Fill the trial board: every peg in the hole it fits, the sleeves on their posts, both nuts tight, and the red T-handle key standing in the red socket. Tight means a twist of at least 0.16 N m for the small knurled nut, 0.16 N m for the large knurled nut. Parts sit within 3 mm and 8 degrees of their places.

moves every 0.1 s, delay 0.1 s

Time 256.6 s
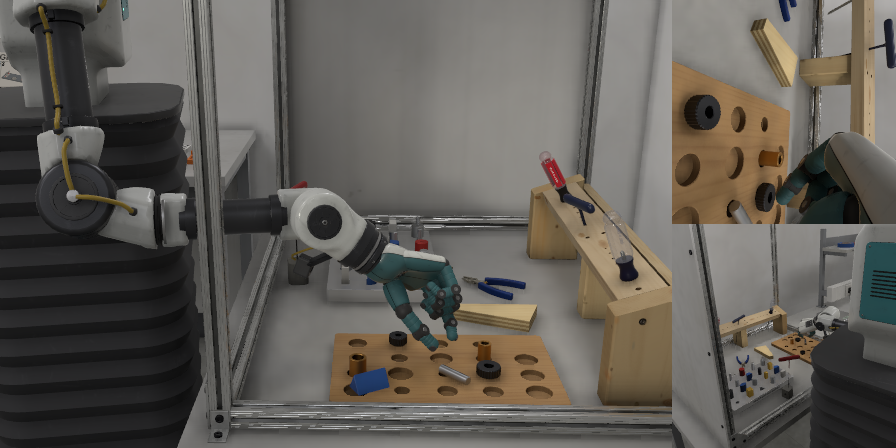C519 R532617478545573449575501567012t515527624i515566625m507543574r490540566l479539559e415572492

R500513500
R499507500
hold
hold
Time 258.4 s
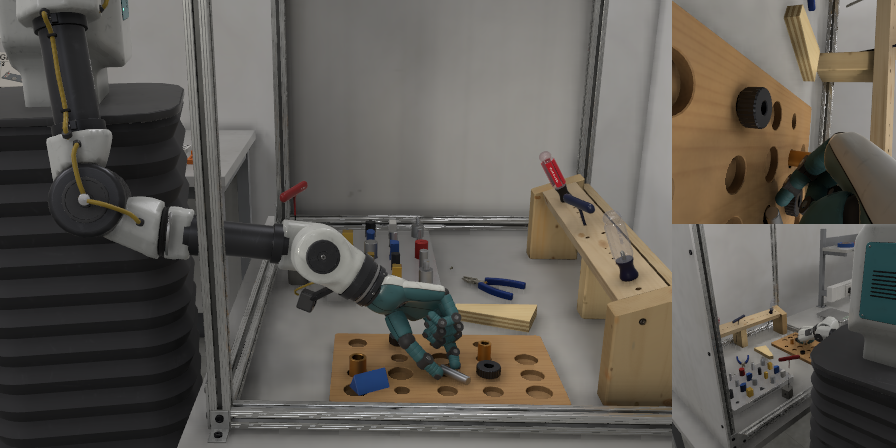C519 R533625478547570447575500566006t514532625i515563625m507543574r490540566l479539559e417573496

Rt501505500
Rt501505500i501494500
R499500500t500505500i501494500
Rt500501500
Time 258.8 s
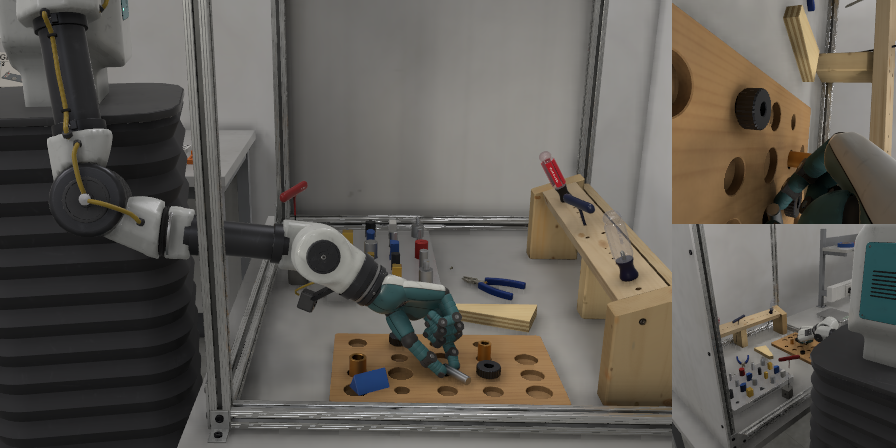C519 R533625478547570447575500566001t515536625i515561626m507543574r490540566l479539559e417573496

Rt501505498i501494498m500500499
Rt501508497i501491496m500500497r500500497l500500498
hold
Rt501509497i502490497m500500497r500500497l501500497
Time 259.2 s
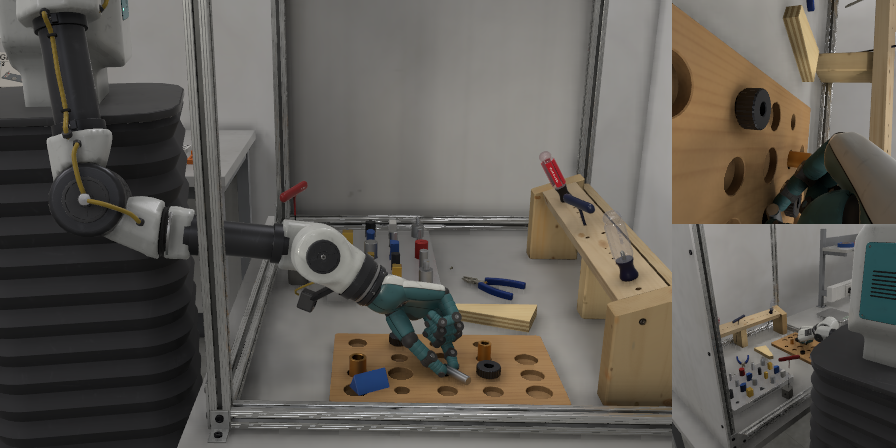C519 R533625478547570447575500566000t515537624i516559626m507543573r490540564l479539558e417573496

Rt501509498m500500497r500500497
Rm500500497r500500497l501500498
Rm500500497r500500497l500500498
hold
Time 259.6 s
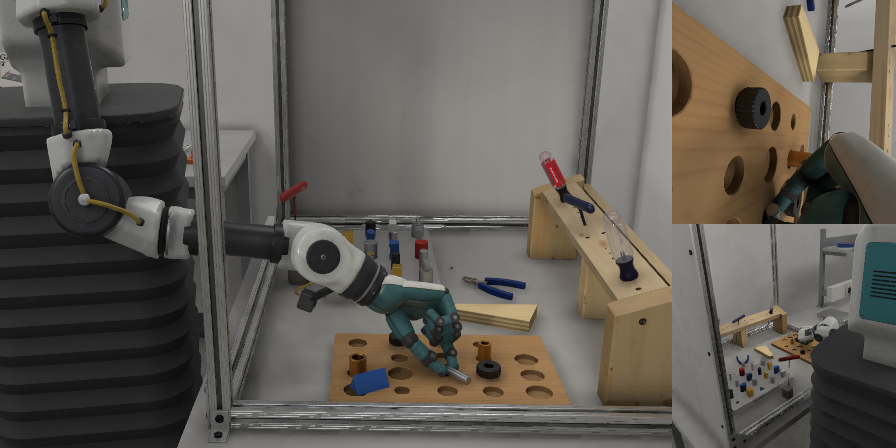C519 R533625478547570447575500566000t515537625i516559626m507544569r490540561l479539556e417573496

Rm500500497r500501498l500501498
hold
hold
R499497500m500501498r499501499l500501499
R499494500
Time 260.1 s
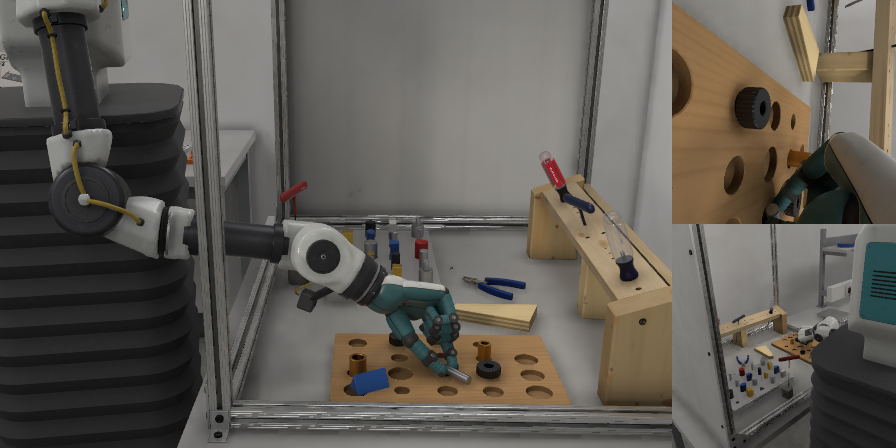C519 R533625478547571447575500566000t515537625i516559626m507544566r490541559l479540553e417573496

R500491501t501508498i501492498
R500490501t500506498i500494498m500500501r500501500
R500490501t501506498m500499502r500501501l500499501
R500491501t500503499i500497499m500499503
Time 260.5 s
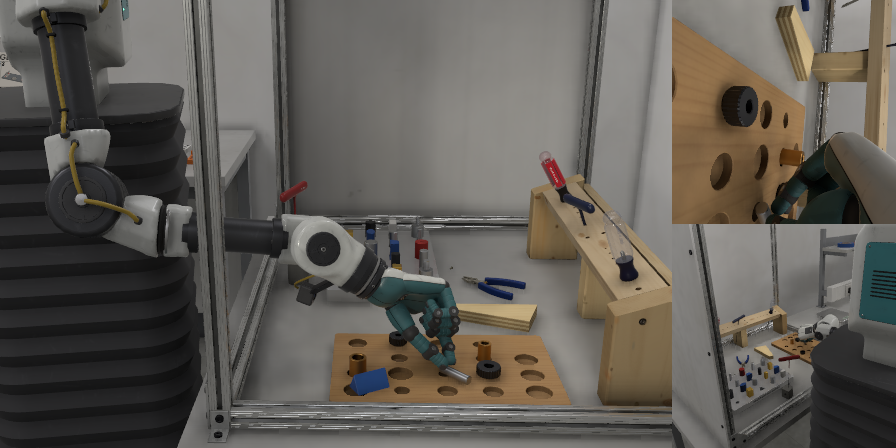C519 R533622478547571447575500566000t515542624i516554624m507544566r490542558l478541553e416572495

R500494501r500500502l500499502
Rt500502501i500499501m499500508r500498507l501499506
Ri500498501
Ri500497501r500499505
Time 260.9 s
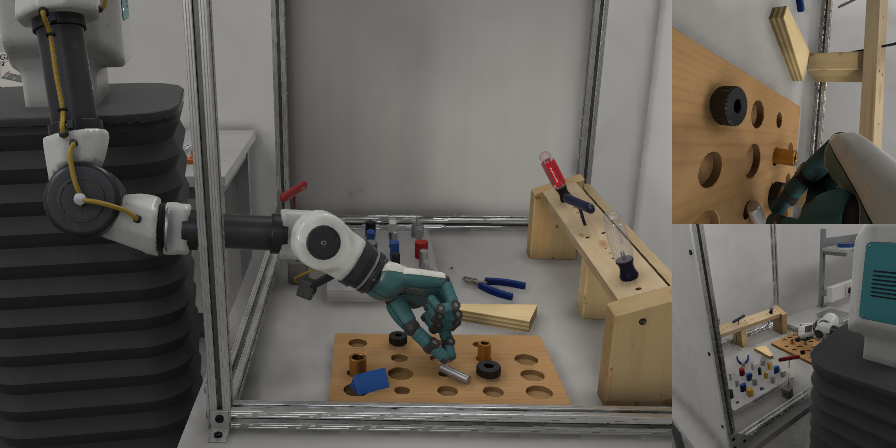C519 R533621478547571447575500566000t515542625i516555626m506543573r490540564l479539558e416572494

R500498501t500501500
R500496501501500501500t500492501i500506501
R500493501503500502500t500475501i499523501
R500491500505500504500t500467500i498534500
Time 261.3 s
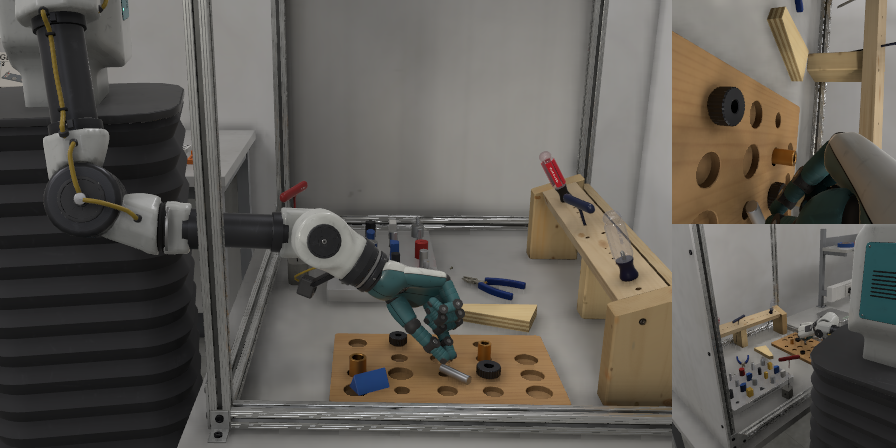C519 R533620478546572448575500566003t515534626i516560627m506544574r490540566l479539559e416572493

R500489500505500505500t500470498i499529498
R500488500505500505500
R500489500506500505500
R500491501505500504500
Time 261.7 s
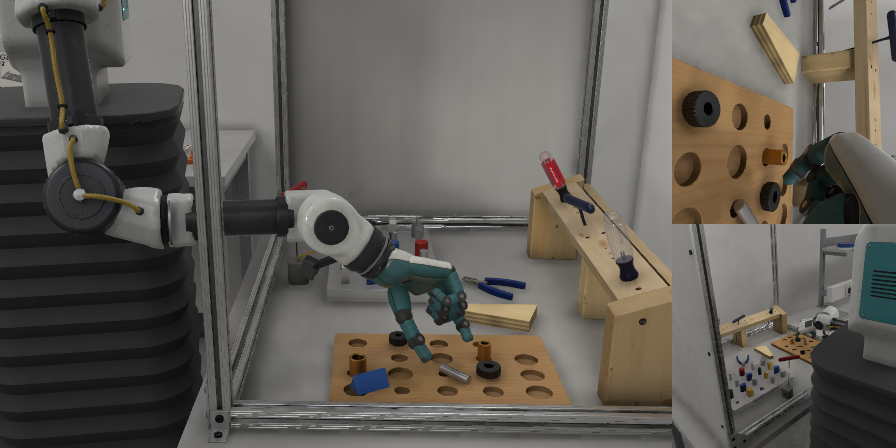C519 R533616478540579454575500566046t515505624i515589625m506544574r490540566l479539559e418570489

R500493501503500503500
R500496501
R500497501
hold
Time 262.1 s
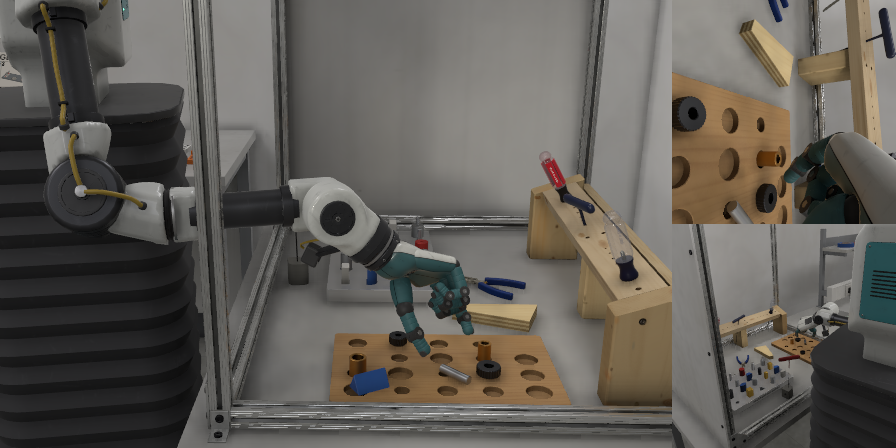C519 R533615478538582457575500566047t515504624i515589625m506544574r490540566l479539559e419569487

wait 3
Ri500501500
Rt500496501i500505501
Rt500490500i500511500
Rt500486500i500513499
Rt500488498i500511498
hold
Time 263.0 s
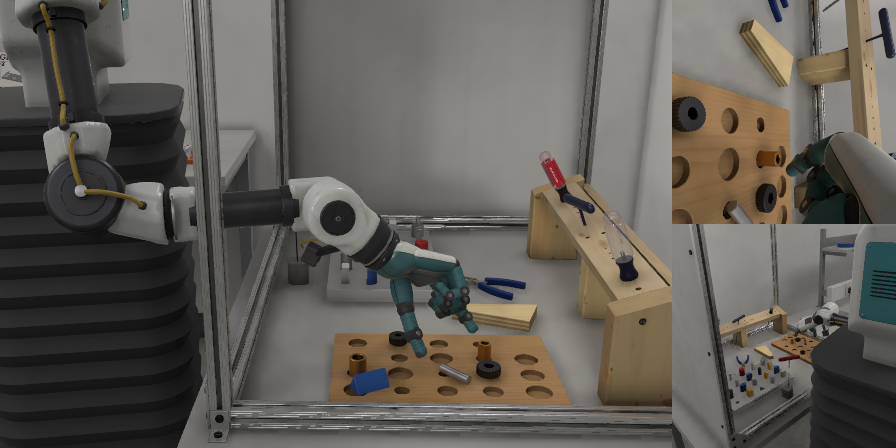C519 R533615478538582456575500566066t515492624i515602625m506544574r490540566l479539559e419569487

hold
hold
hold
hold
Rt500508502i500495502
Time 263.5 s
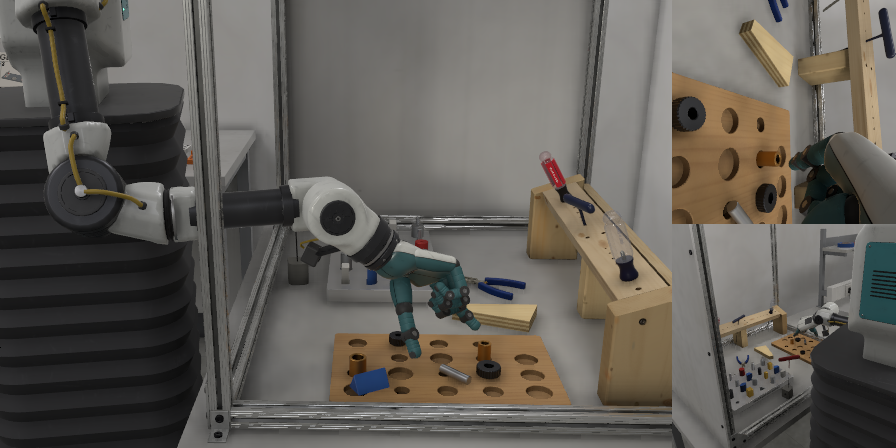C519 R533615478538582456575500566071t515488623i515605624m506544574r490540566l479539559e419569487

Rt500516500i500488501
Rt500517497i500488501
Rt500513493i500488496
Rt501512487i500489488
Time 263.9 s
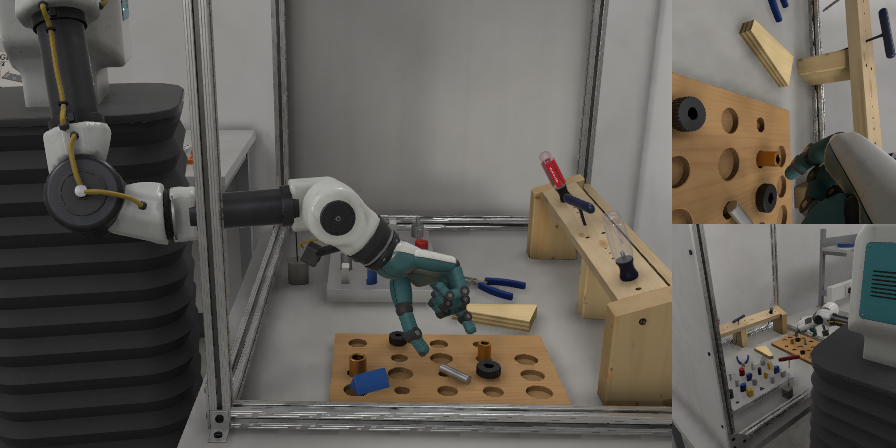C519 R533615478538582456575500566046t515506621i515591625m506544574r490540566l479539559e419569487

Rt501510486i501487483
Rt501512489i501490486
Rt501512494i502490493
Ri502490498
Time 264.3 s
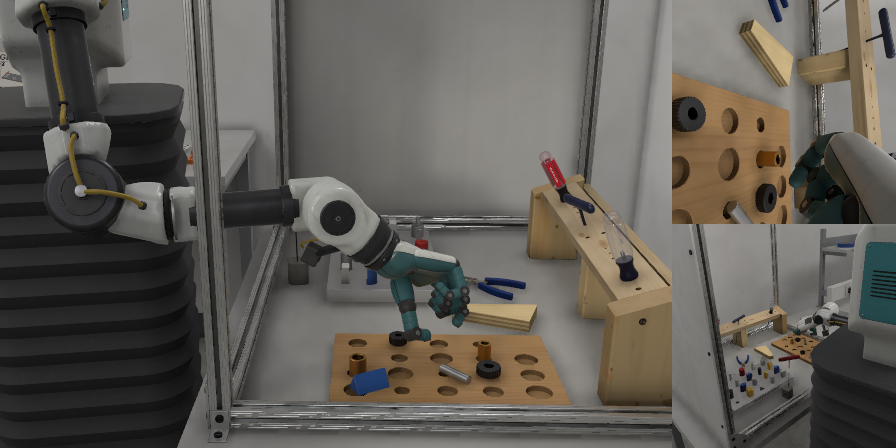C519 R533615478538582456575500566025t516520607i516576608m506544574r490540566l479539559e419569487

Rt501503500i501495500
Ri500495500
Rt500499500i500497500
hold
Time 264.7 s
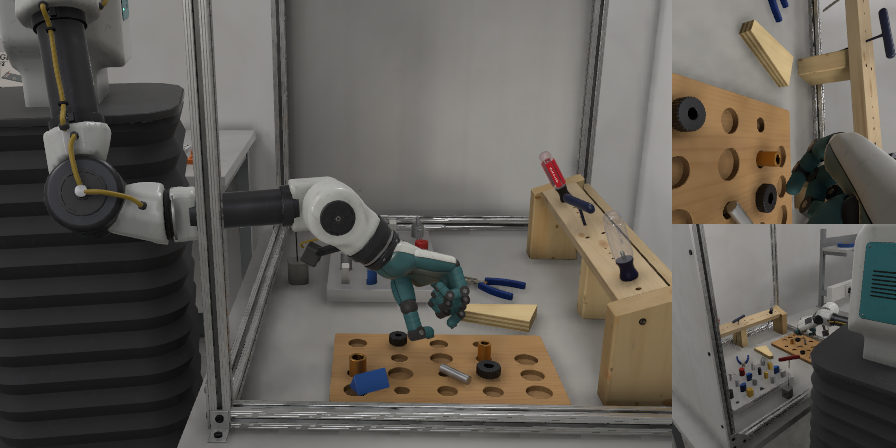C519 R533615478538582456575500566018t517523607i517568608m506544574r490540566l479539559e419569487

Rt500503500
Rt500501500i500498500
Rt500503499i500496499m500500497r500500498l500500498
Rt500500499i500499500m501500500r500501500l500499500
Rt500503499i500497499m500500499r500500499l500500499
Rt500501501i500502501m500500502r500500501l500500501
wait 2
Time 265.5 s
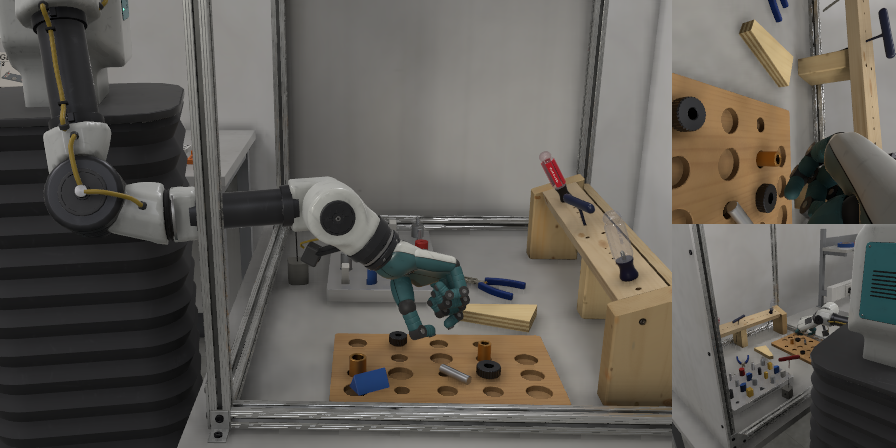C519 R533615478538582456575500566013t517527607i518566608m506544574r490540566l479539559e419569487

hold
B500501508
B501502523
B502504540
B503505553
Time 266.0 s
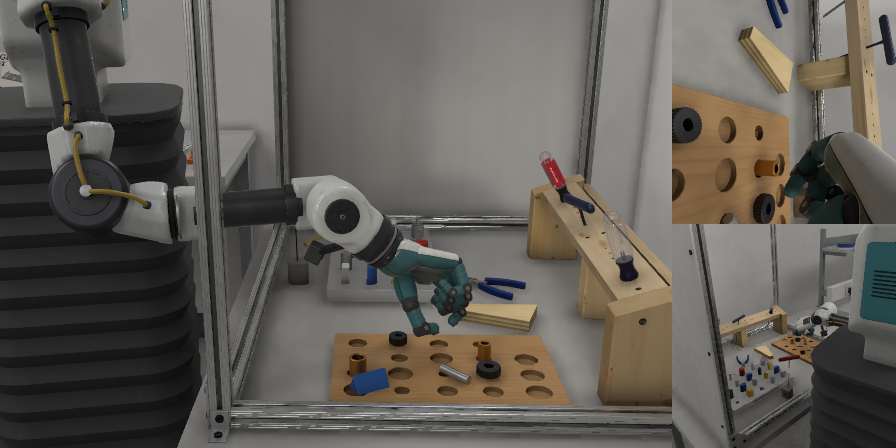C519 R537614484540582458572500569013t517527607i518567608m506544574r490540566l479539559e424569490

B503507563
B503507568
B503507567
B503506560
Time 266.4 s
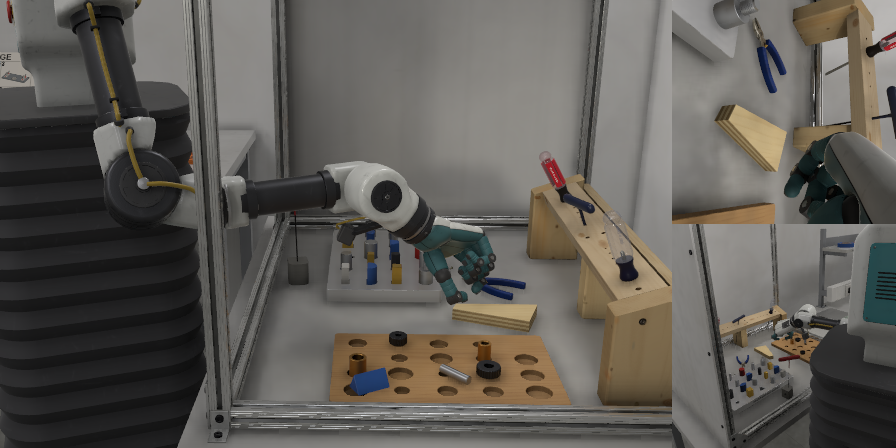C519 R551615515547582466558500581013t517527607i518567608m506544574r490540566l479539559e439569499

B502505550
B501503536
B501502518
hold
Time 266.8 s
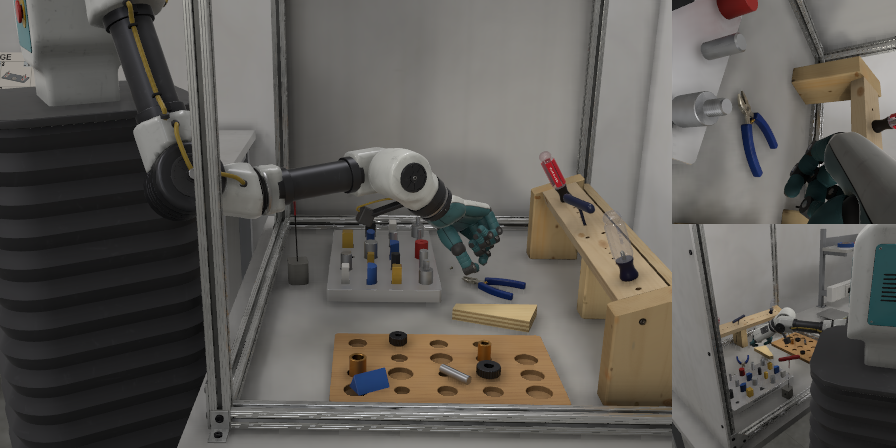C519 R557615538551582473547500588013t517527607i518567608m506544574r490540566l479539559e447569506

hold
R499498499501502500500 B500500500
R498498498501505500500
R497498496502509500500
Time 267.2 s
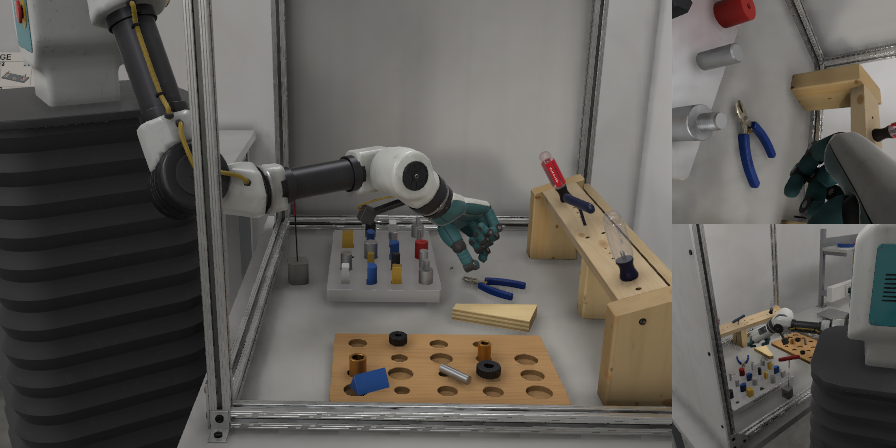C519 R557615538550582473548499588013t517527607i518567608m506544574r490540566l479539559e446569506

R497498495503512501500
R497497493504514501500
R497496492505516501500
R496497491505517501500
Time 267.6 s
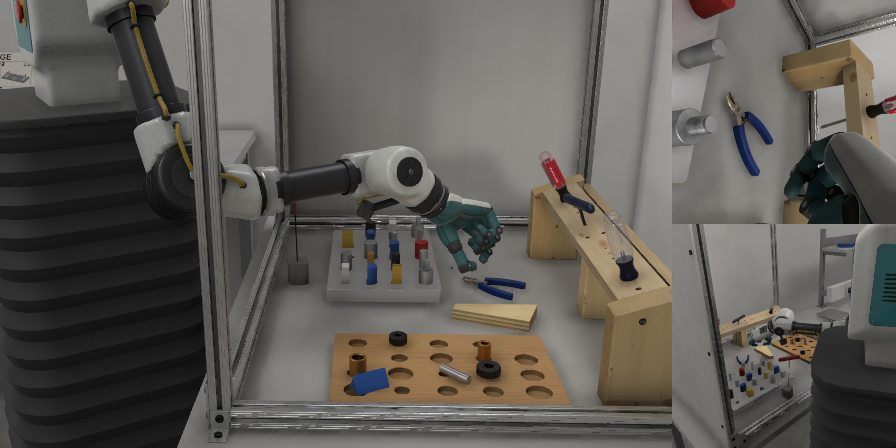C519 R555614535544584468563496577013t517527607i518567608m506544574r490540566l479539559e444570507

R496497490504517501500
R496497490504517501500
R497497490504517501500
R497497490505517501500
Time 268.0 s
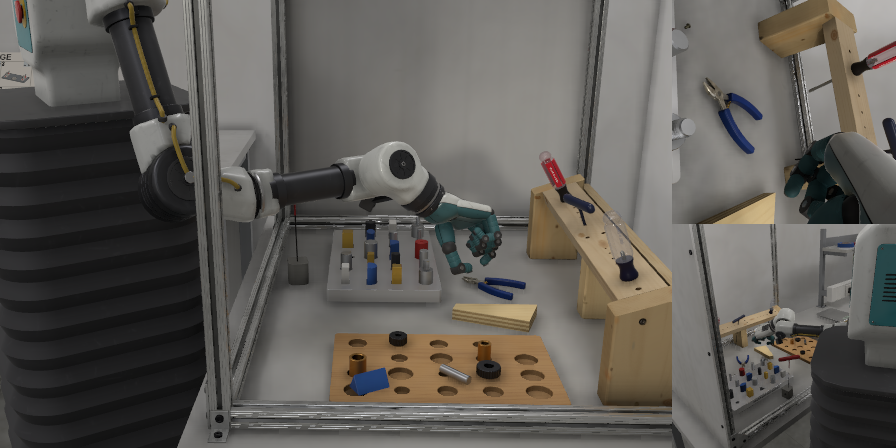C519 R554614530534587465580492559013t517527607i518567608m506544574r490540566l479539559e443571507

R497498491505517501500
R496498491504517501500
R496497491504517501500
R497497490504517501500
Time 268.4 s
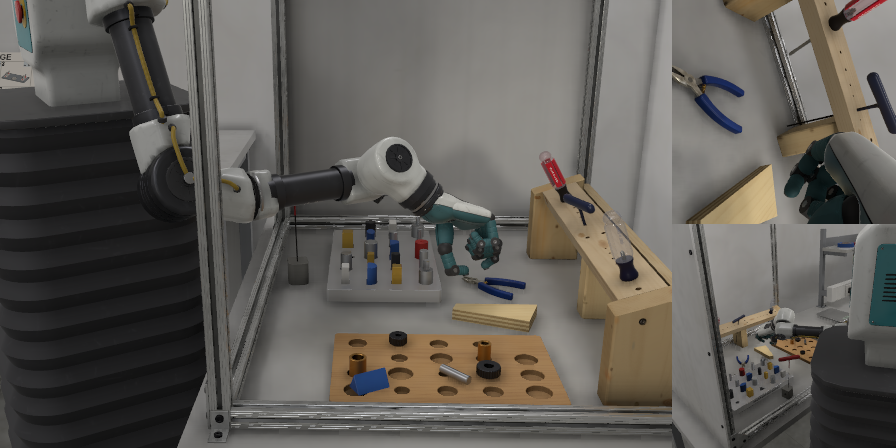C519 R552613526524590464592490537013t517527607i518567608m506544574r490540566l479539559e443571508

R497497490505518501500
R497497490505518501500
R497497490504517501500
R497497490504516501500
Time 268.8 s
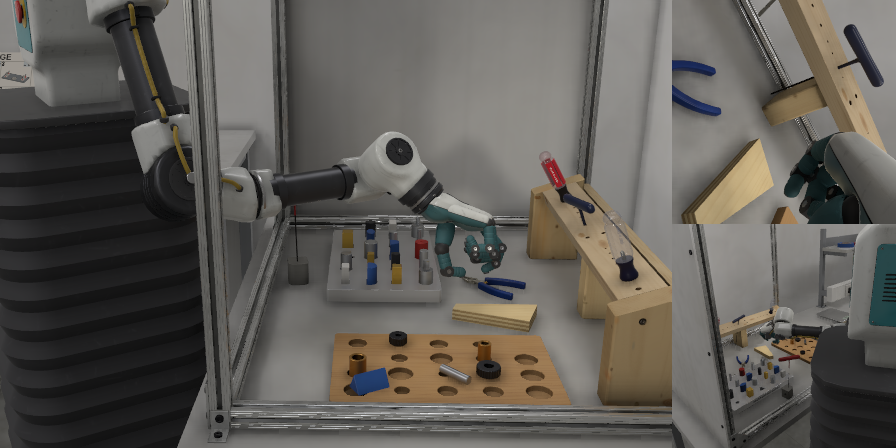C519 R550613521513593466599490511013t517527607i518567608m506544574r490540566l479539559e444571509

R496497490505517501500
R496497489505517501500
R497497489504517502500
R497497490504517502500
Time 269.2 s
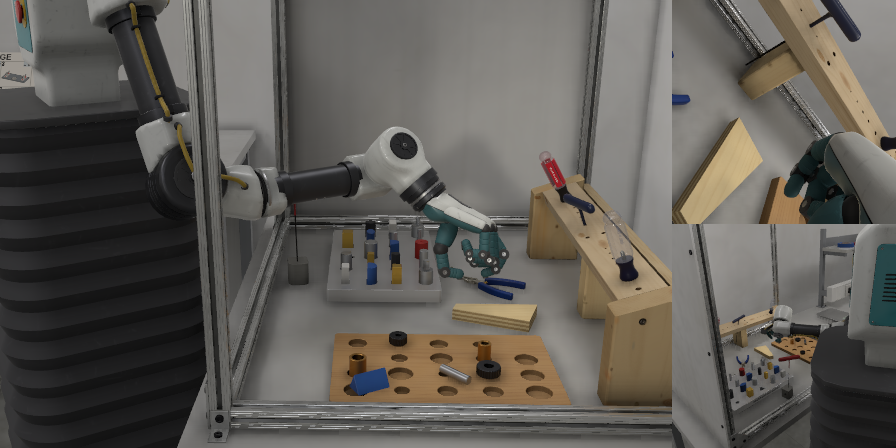C519 R548612517504596471599492486013t517527607i518567608m506544574r490540566l479539559e447570508

R496497490504517501500
R496498489504517501500
R496497489505517501500
R496497490505516501500
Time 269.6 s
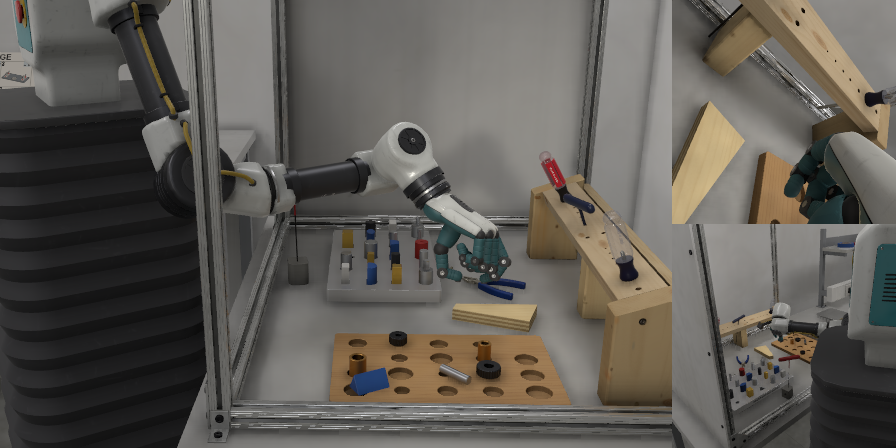C519 R547612512496597477592495461013t517527607i518567608m506544574r490540566l479539559e449569508

R497497491504515501500
R497497492503514501500
R497498493502512500500
R496499493501511498500
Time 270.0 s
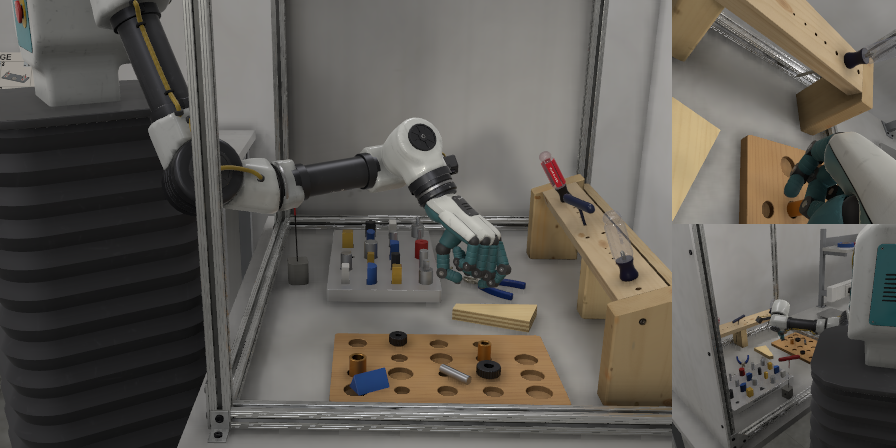C519 R545612508491598485582499442013t517527607i518567608m506544574r490540566l479539559e452568507

R496499493500512497500
R495499493499513496500
R495500493499514495500
R495501491499515495500
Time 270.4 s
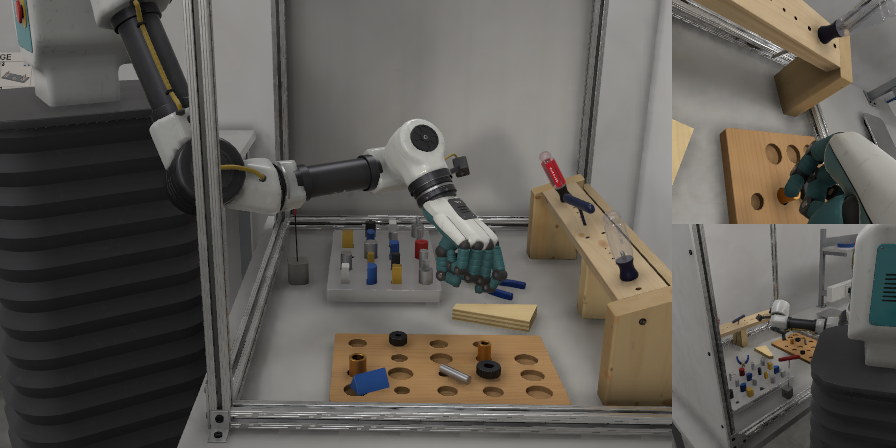C519 R544612505493599486570495428013t517527607i518567608m506544574r490540566l479539559e452568508

R495500490499516495500
R496499490499516495500
R496500491499517495500
R496500491499516495500
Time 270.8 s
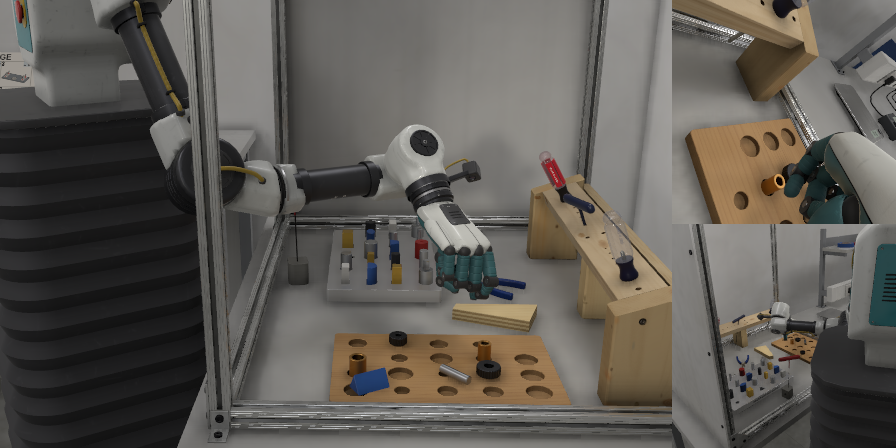C519 R542613501497599486551490414013t517527607i518567608m506544574r490540566l479539559e452568509

R495500491499516495500
R494500491499516495500
R495500491499517495500
R495500491500517495500
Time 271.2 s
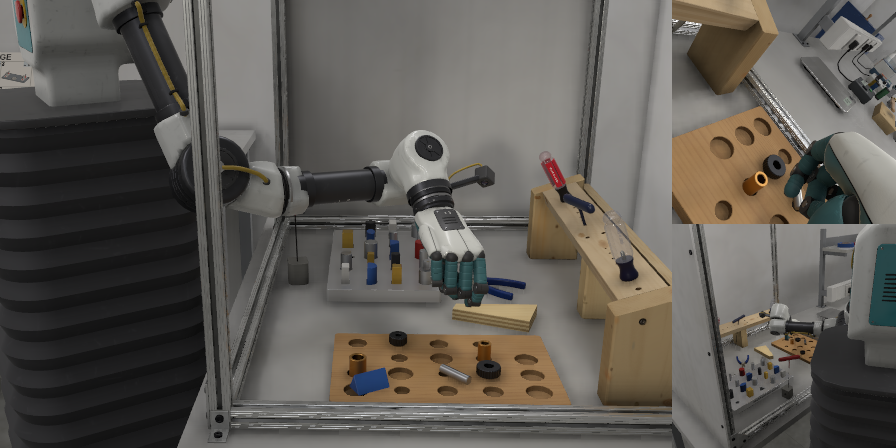C519 R540613497501599486528486405013t517527607i518567608m506544574r490540566l479539559e454568510

R495500491500516495500
R495500490500516495500
R495500490500516496500
R495500490500516496500
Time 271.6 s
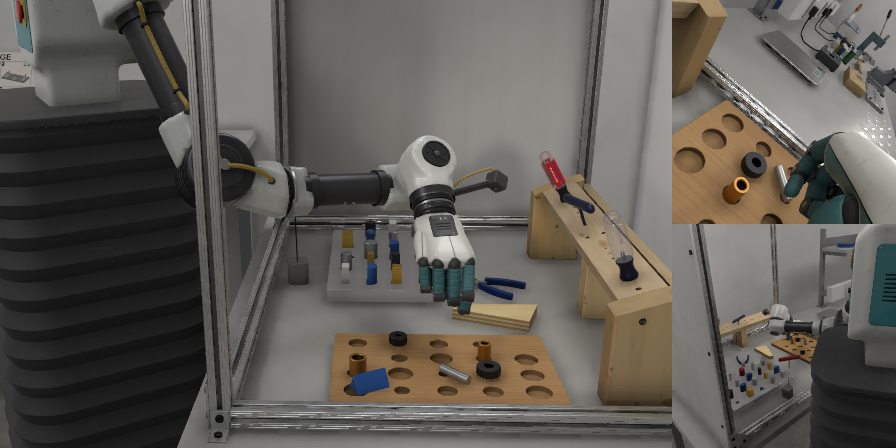C519 R539614492505599485503485401013t517527607i518567608m506544574r490540566l479539559e456567510

R496500491501516496500
R496500491501517496500
R495500491501517496500
R495500491501516495500
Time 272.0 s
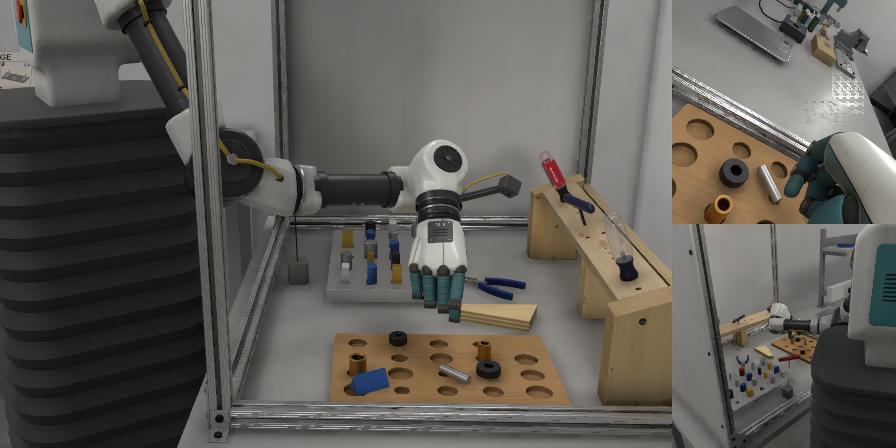C519 R537615488507599485478486403013t517527607i518567608m506544574r490540566l479539559e460565510

R495499490501517495500
R495499491501517496500
R495500491502516496500
R496500491502516496500
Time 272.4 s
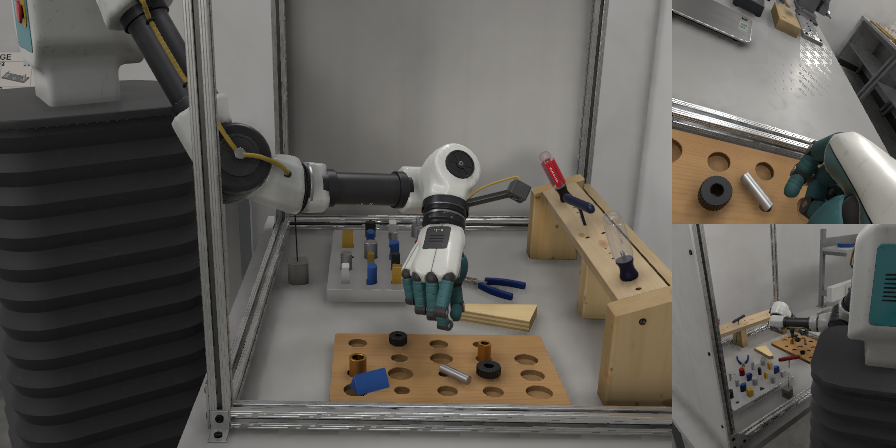C519 R536616484510598484455490411013t517527607i518567608m506544574r490540566l479539559e462563509

R495500490502516496500
R495500491502516496500
R495500491502516496500
R496500493502514497500
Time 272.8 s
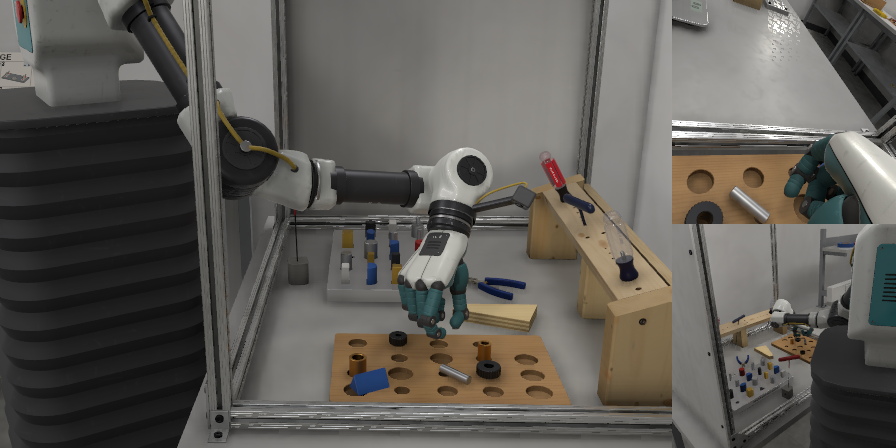C519 R534617480512598484435496424013t517527607i518567608m506544574r490540566l479539559e465560506

R497502495502510497500
R498506497501506498500
R498509499
R498506501
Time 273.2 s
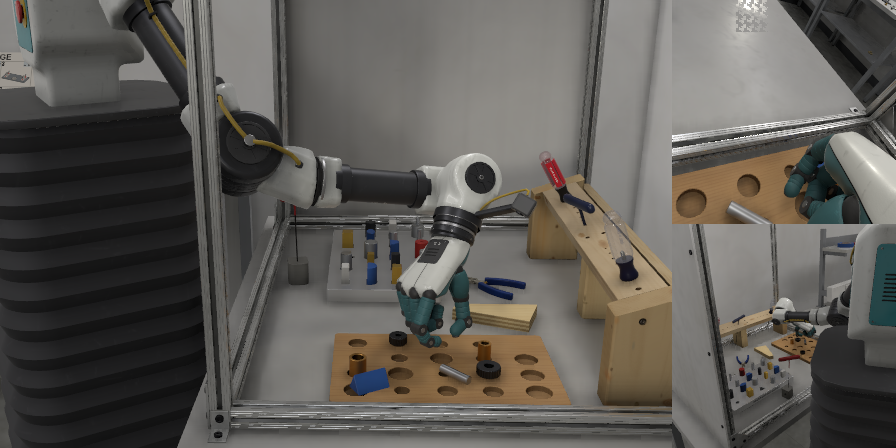C519 R533619477514598485425500434013t517527607i518567608m506544574r490540566l479539559e466560506

hold
hold
R499503499
R500507499
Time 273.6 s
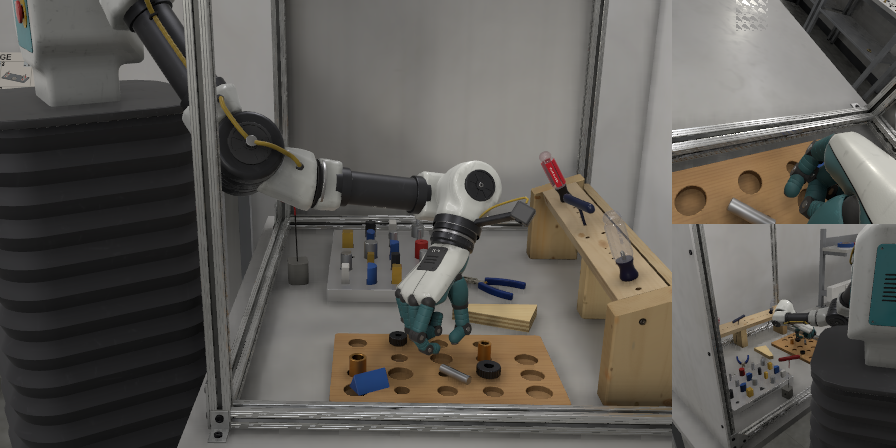C519 R533621477514598485425500434013t517527607i518567608m506544574r490540566l479539559e466560507

R500509499
R500508500
R500508500
R499507501500501500500
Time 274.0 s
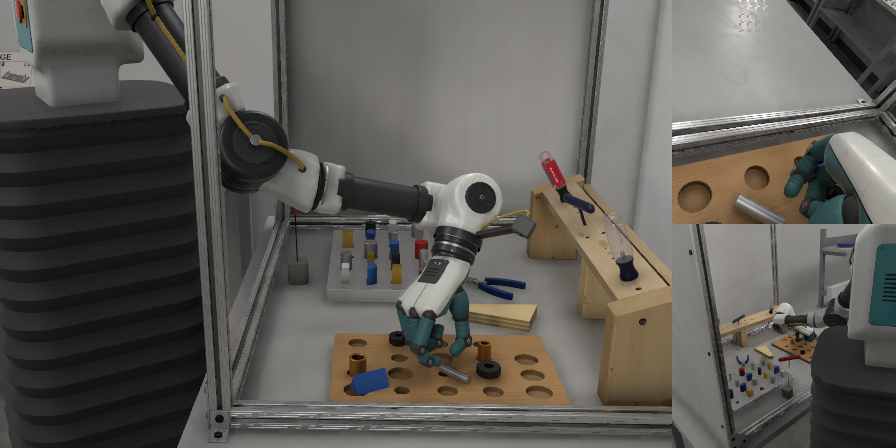C519 R533625477514598485425500434013t517527607i518567608m506544574r490540566l479539559e468560509

R499506500
R499505500
R499504500
R499504501
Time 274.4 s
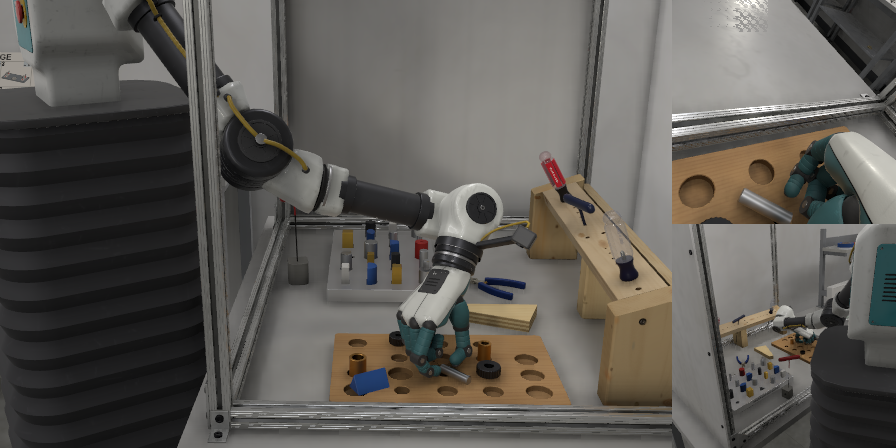C519 R533629477513598485425500434013t517527607i518567608m506544574r490540566l479539559e469559511

hold
hold
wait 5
Rt500505500i500494500
hold
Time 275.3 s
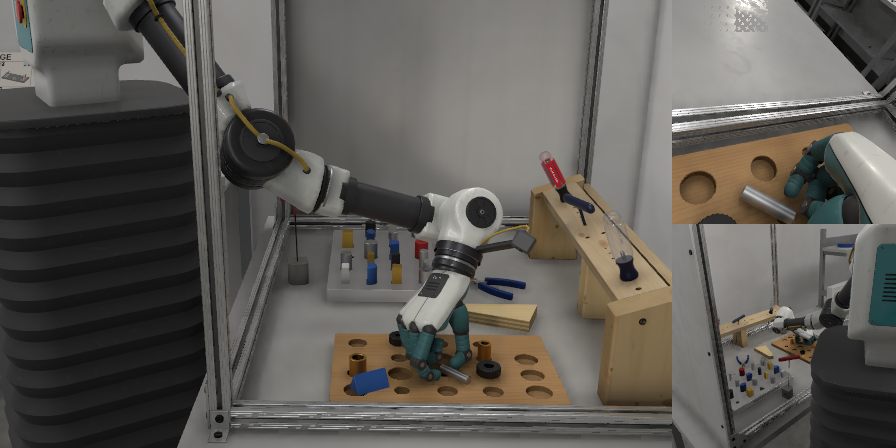C519 R534629477513598485425500434013t517527607i518567608m506544574r490540566l479539559e470559512

hold
Ri501494500
Ri501494500
Rt501498500i501494500
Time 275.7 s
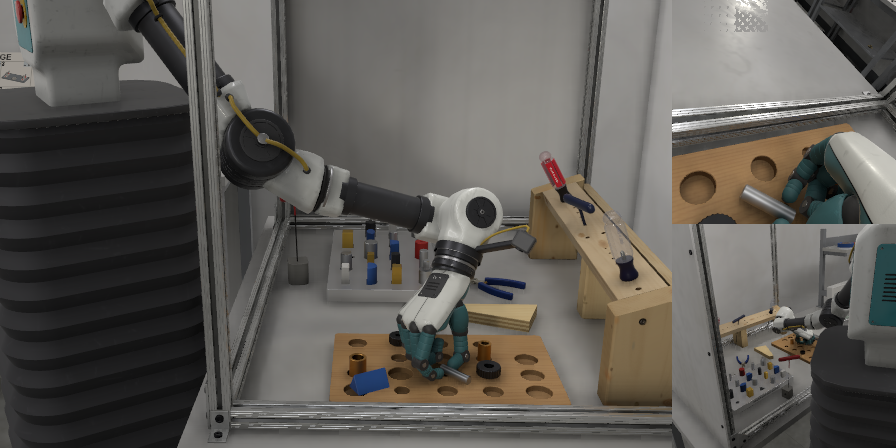C519 R534629477513598485425500434004t517532607i518560609m506544574r490540566l479539559e470559512

Rt501496499i501494499
Rt500501499i500498498
Rt500505498i500497497m500500498r500500498l500500498
Rm500500497r500500497l501500497
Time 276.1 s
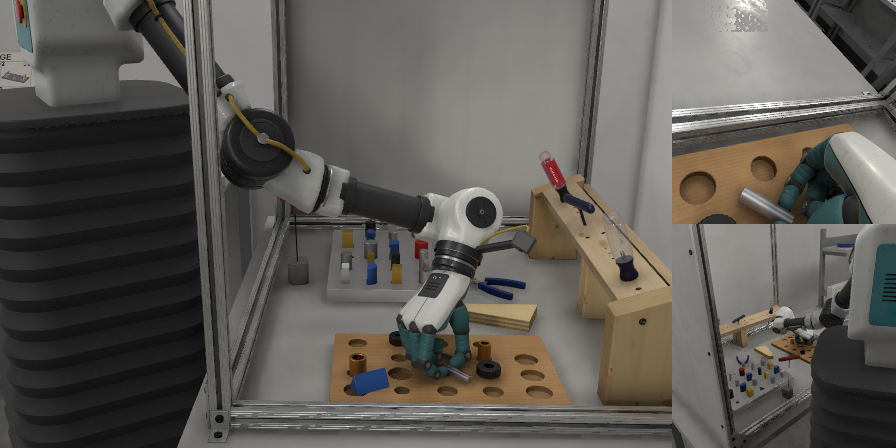C519 R534629477513598485425500434004t518530606i519555608m506544574r490540566l479539559e470559512

Ri501497499
Rm500500497r500500497l501501497
Rm500500497r500500497
R498498500i500496498m500500497l500500498
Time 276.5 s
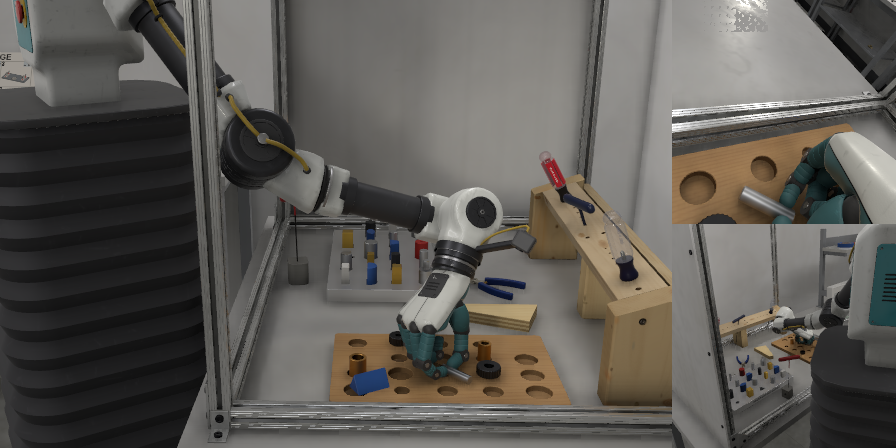C519 R534629477513598485425500434001t518534606i519556608m506544571r490540562l479540556e470559512

Rm500500497r500500497l500500498
hold
R499496501m500500497r500501498l500501498
R499493501
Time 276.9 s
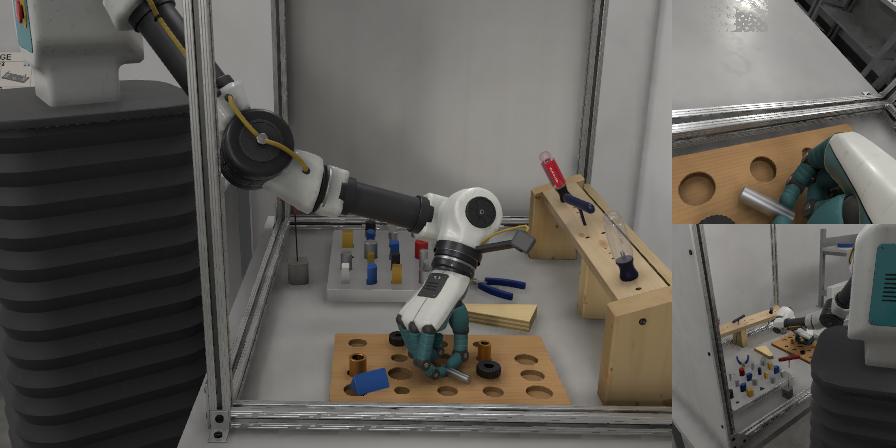C519 R533629477513598485425500434001t518534606i519555608m506544567r490540559l479540553e469560511

R499491500
R499491500m500501499r500501499
R499491500
R499491500
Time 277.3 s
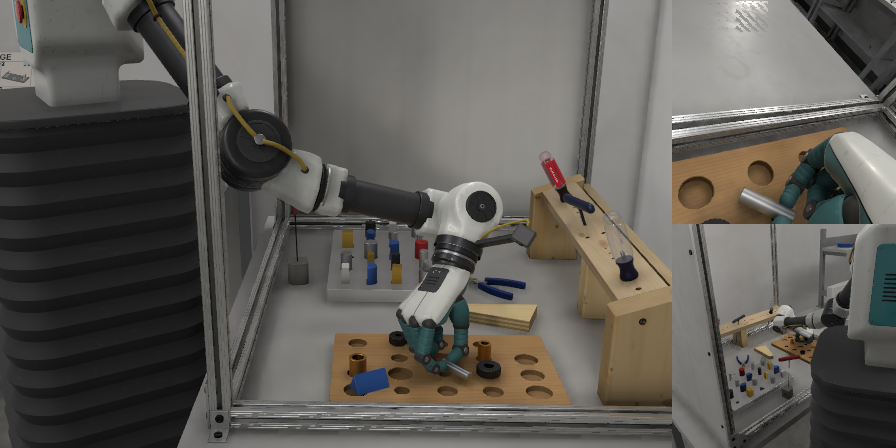C519 R533627477514598485425500434001t518534606i519555608m506544565r490541558l479541552e468560510

R498491500
R499491501
R499492501
hold
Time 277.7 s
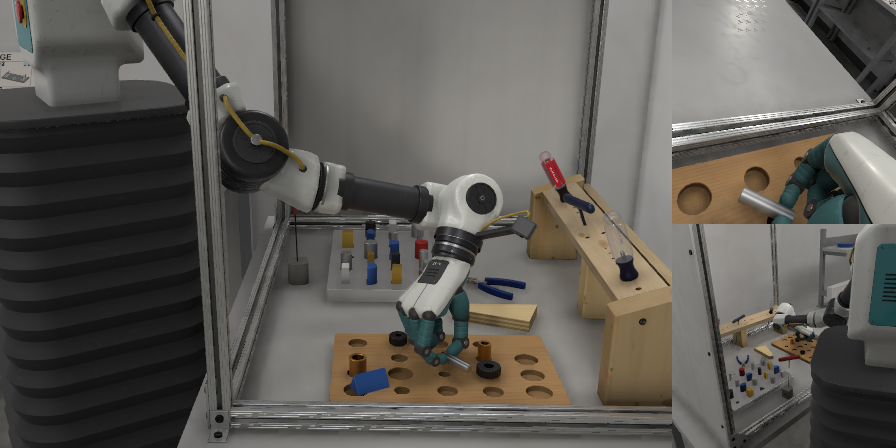C519 R533624477514598485425500434001t518534606i519555608m506545565r490542558l479541552e468559508

hold
hold
R499498500501497501500
R498497500501495502500
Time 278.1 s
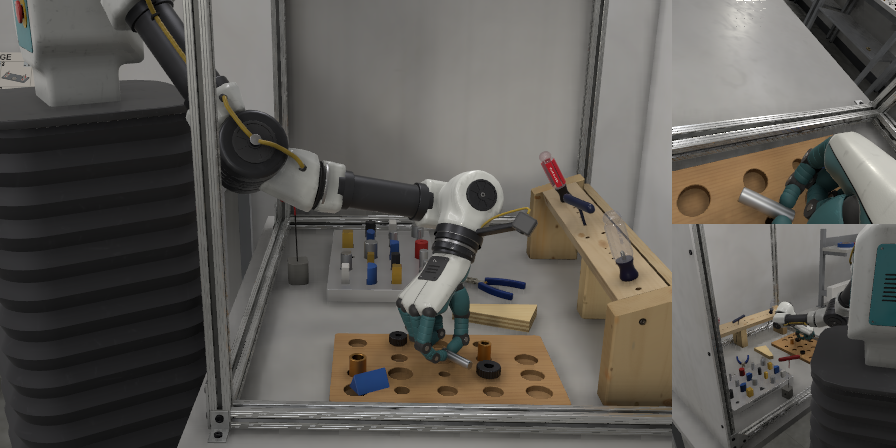C519 R533623477513598485426500433001t518534606i519555608m506545565r490542558l479541552e467560508

R497496499502492503500
R497494498503490504500
R497493498504488506500
R496493498504486507500
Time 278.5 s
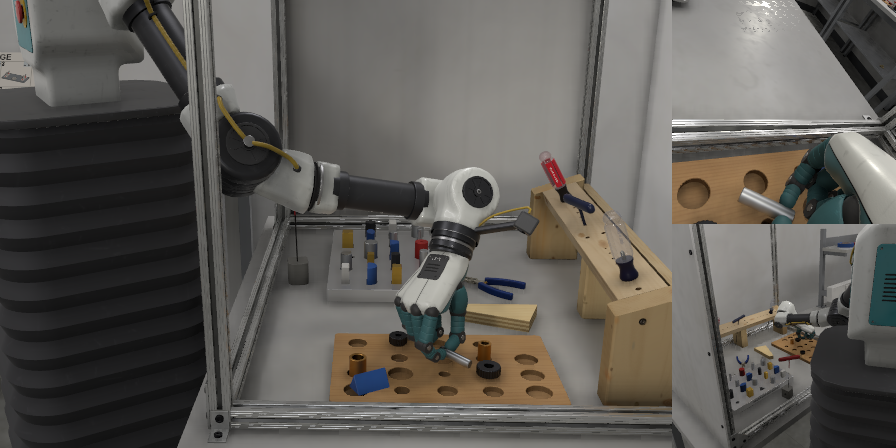C519 R532622476509599491436499423001t518534606i519555608m506545565r490542558l479541552e465560504

R496494498504484507500
R496494497504484507500
R496493497505485506500
R496493498505486506500
